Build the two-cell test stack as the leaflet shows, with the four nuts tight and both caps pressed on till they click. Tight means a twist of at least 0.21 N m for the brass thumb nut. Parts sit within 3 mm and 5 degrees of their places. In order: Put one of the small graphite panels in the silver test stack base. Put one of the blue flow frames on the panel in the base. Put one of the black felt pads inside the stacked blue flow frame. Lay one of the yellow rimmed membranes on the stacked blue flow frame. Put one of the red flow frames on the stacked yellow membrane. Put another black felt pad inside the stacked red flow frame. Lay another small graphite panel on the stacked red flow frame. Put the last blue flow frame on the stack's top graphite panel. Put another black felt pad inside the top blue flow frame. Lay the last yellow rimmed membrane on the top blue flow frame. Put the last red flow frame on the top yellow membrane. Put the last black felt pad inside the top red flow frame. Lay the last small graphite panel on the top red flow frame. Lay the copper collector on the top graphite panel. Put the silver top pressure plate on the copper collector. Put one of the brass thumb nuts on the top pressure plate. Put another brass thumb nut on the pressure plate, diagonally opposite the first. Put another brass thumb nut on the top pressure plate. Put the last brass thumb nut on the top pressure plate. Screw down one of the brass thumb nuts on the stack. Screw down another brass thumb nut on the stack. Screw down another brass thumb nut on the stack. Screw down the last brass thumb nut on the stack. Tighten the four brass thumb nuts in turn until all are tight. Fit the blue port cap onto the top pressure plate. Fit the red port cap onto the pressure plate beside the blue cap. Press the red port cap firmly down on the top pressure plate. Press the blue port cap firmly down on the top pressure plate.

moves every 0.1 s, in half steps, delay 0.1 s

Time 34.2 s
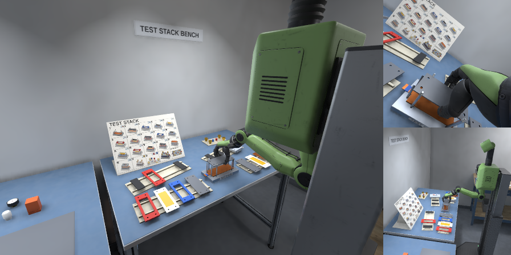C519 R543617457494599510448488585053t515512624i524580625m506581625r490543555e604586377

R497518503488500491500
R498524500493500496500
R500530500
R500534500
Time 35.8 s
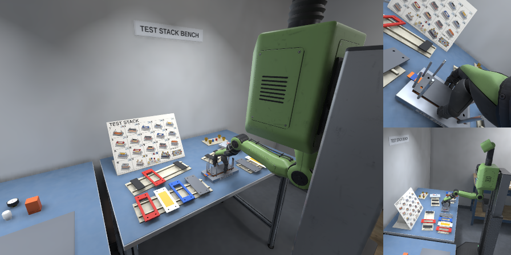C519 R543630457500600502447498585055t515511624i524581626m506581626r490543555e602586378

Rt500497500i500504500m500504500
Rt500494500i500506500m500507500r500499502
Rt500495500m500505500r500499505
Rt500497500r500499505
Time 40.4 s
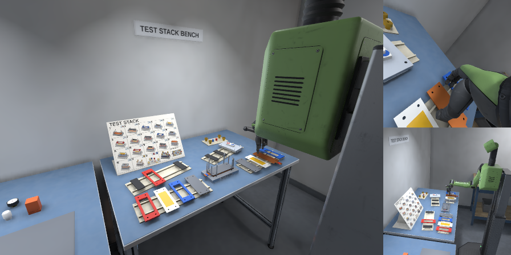C519 R620625504505600496565500576069t515504624i524588626m506588626r490540566e630567419

R591510530509542502500
R571506520507532503500
R546502512504520501500
R523500503504510499500
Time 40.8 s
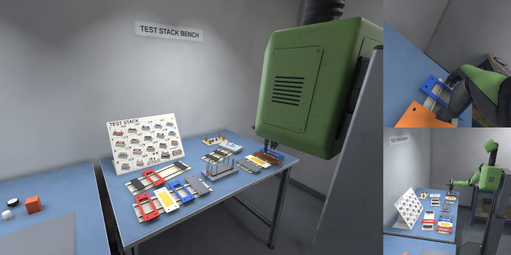C519 R636627510503600499583498556069t515504624i524588626m506588626r490540566e629563425

R508498498
hold
hold
R501506496500498500500
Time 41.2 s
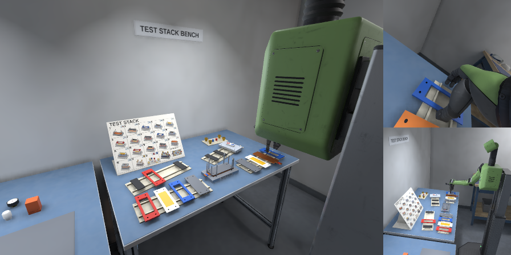C519 R638627510503600501584497554069t515504624i524588626m506588626r490540566e630562425

R503512493
R503520493500498502500
R501524496
R500522498500500502500
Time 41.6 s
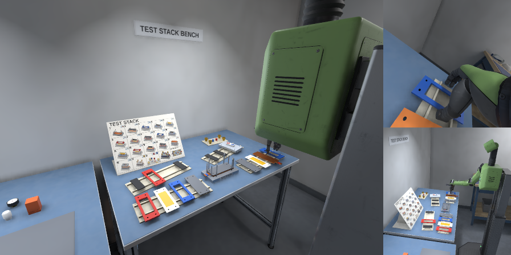C519 R639631509502600501584498555069t515504624i524588626m506588626r490540566e630563424

R500512500500500502500
R500506500
hold
hold
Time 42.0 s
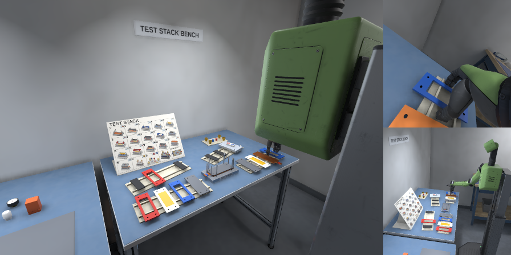C519 R639633509501600501584499555069t515504624i524588626m506588626r490540566e629563424

hold
Rt500509500i500492500m500492500
Rt500513500i500489500m500488500
Rt500513500i500489500m500488500
Rt500503500i499500500m500499499
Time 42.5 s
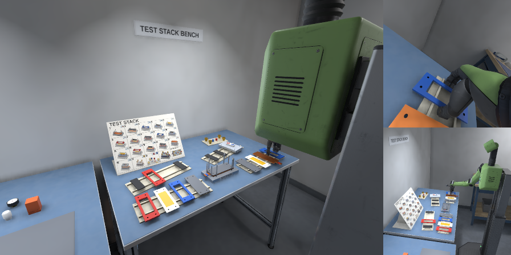C519 R639633509501600501584499555054t515511624i524580626m506580626r490540566e629563424

Rt500509500i499499500m500499499r500500498
Rt501515498i499496499m500496498r500500497
Ri500494499m500494498
Rt501515498i500491499m500491498r500500497
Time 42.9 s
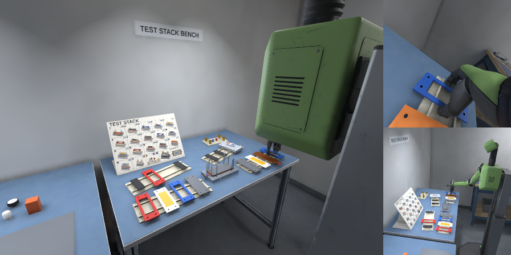C519 R639633509501600501584499555054t515513624i523582625m506582625r490540564e629563424

R500496500r500500497
R500490500500500498500
R498478500r500500497
R492464500499500496500
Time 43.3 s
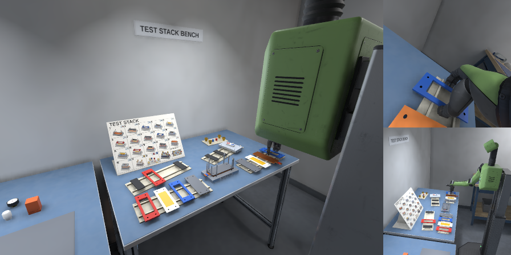C519 R639631509502600501584498555053t515513624i524581625m507581625r490540560e630563424

R478458495499492494500r500501497
R456464490496474493500
R435472485496460493500
R413474479497454497500r500501498
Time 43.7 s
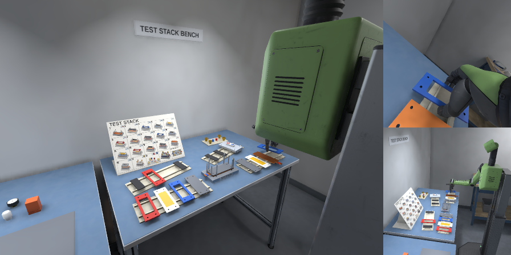C519 R630623507507600500573495568053t515513624i524581625m507581625r490541558e633564420

R397474475496452499500
R392474470496454499500
R396474467498456500500
R397476463500456502500
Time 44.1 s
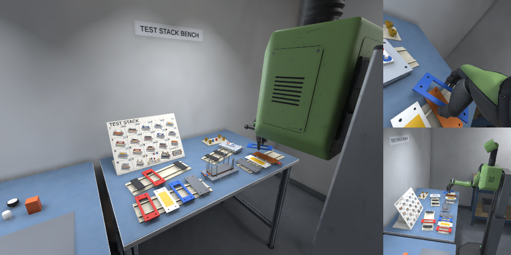C519 R609617501508600500545496589053t515513624i524581625m507581625r490542556e632569414

R398476460501458504500
R399476456501460504500
R400478452501460504500
R402478449503458503500
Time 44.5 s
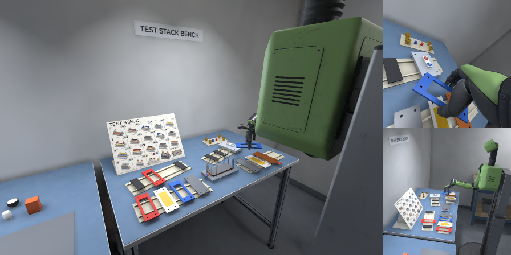C519 R588611492505600504515496599053t515513624i524581625m507581625r490542556e628574408

R403480447503458505500
R404486442503460505500
R405490436501460504500
R408494433501460504500
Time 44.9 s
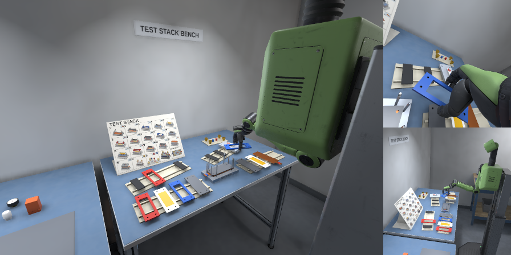C519 R568608480501600507485493599053t515513624i524581625m507581625r490542556e619580399

R412498430503460503500
R413498428503462503500
R415498428503462505500
R417500429505464505500
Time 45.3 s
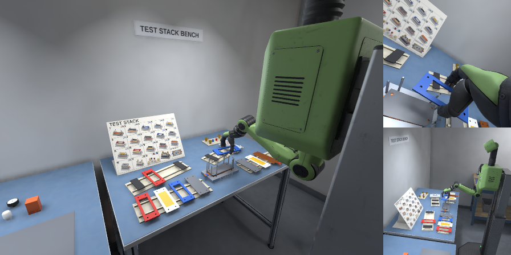C519 R549607465496599509457490590053t515513624i524581625m507581625r490542556e606585385

R430500438503470503500
R450498454503480503500
R471500474500490502500
R489500488
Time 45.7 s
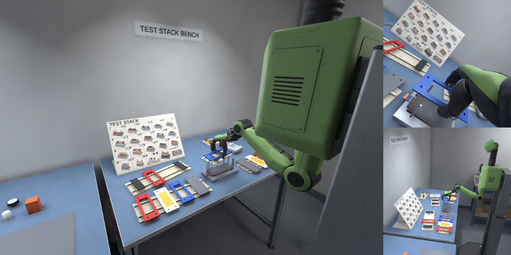C519 R538607455493599511443487581053t515513624i524581625m507581625r490542556e597586375

hold
R498500499500500500500
hold
hold
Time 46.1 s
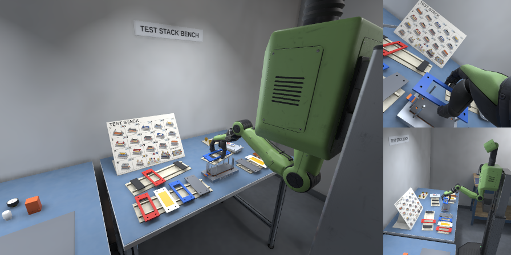C519 R538607455493599510443487581053t515513624i524581625m507581625r490542556e596586375

B500500496
B500500486
B500500477
B500500479
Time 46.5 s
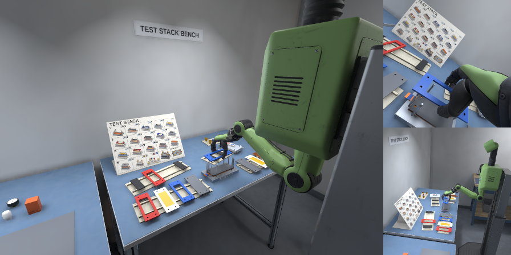C519 R542607456493599511446487583053t515513624i524581625m507581625r490542556e597586374

hold
hold
hold
R497508503 B500500500
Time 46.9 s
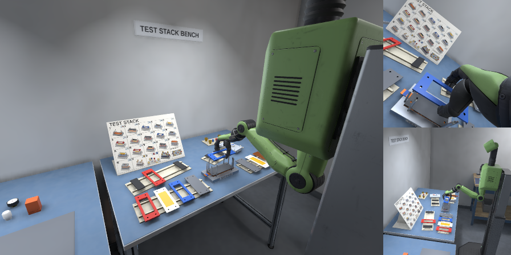C519 R544607456493599511447487584053t515513624i524581625m507581625r490542556e598586373

R497516505
R497522505
R497520505
R497516503
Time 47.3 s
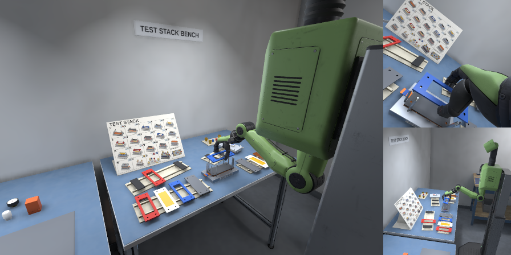C519 R543611457493599511448487584053t515513624i524581625m507581625r490542556e598586373

R498508500
R503504495
R504504493
R503504495498500499500
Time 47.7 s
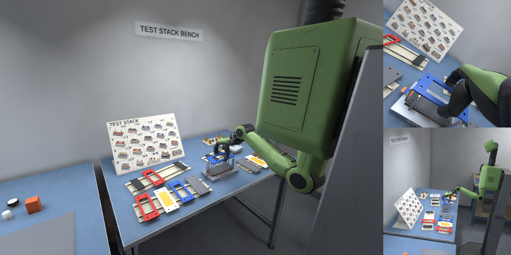C519 R544612457493599511448487584053t515513624i524581625m507581625r490542556e599586372

R500504500493500496500m499492499r500501500
R499504502493500496500
R497504505
hold
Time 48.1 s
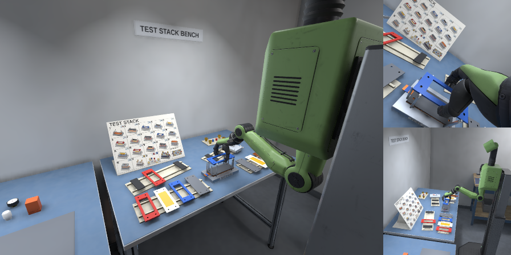C519 R543613457495600507447492585053t515513624i524581625m506581625r490543556e597586375

R500498500500500500500
hold
hold
R498506500505500503500
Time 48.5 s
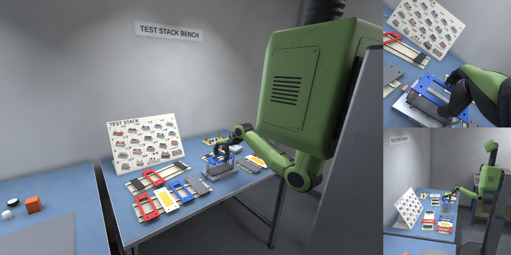C519 R543613457495600507447492585053t515512624i524581625m506581625r490543556e597586375

R500510500509500504500
R501508498507500504500t501516498i500494499m500494499
R501506498502500501500
R500508500
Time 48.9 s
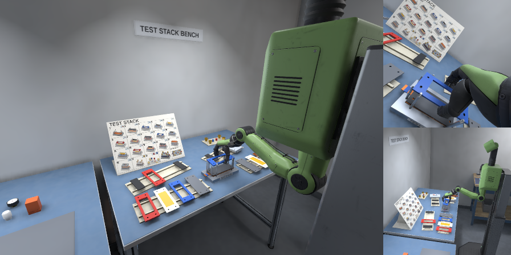C519 R544615457493599511447487584053t515512624i524581625m506581625r490543556e599586372

R498512500495500497500
R499512502488500493500
R499516502483500490500
R499532502486500491500
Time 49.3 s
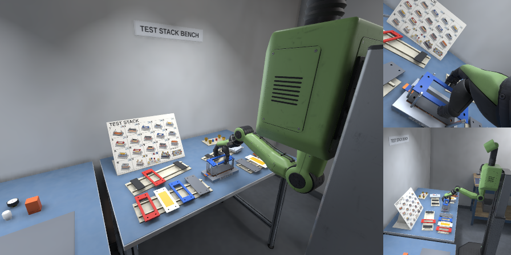C519 R543617457497600504447495585050t515514624i524580625m506579625r490543556e597586375

R497538505493500496500t501515498i499492500m500493499
R500542500t500509499i499493500m500493499
R501542498t499492502i500501501m500501501r500498507
R501534498
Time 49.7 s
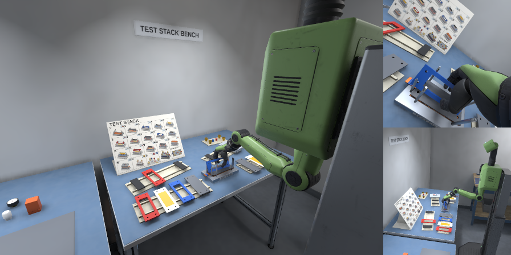C519 R543625458499600502447498585027t516529623i523571625m506571624r490543557e597586376

R500500500500500500500r500498508
Rr500499507
Rt500498500r500500505
Rr500500504
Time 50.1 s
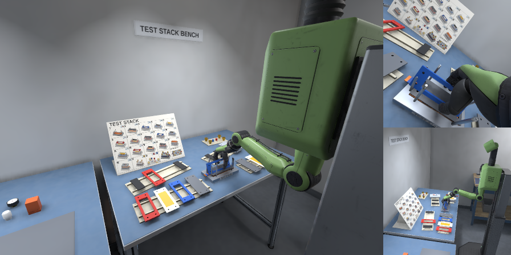C519 R544625458499600502447497585041t515519624i524575625m506575625r490540564e597586376

Rr500500505
hold
hold
hold
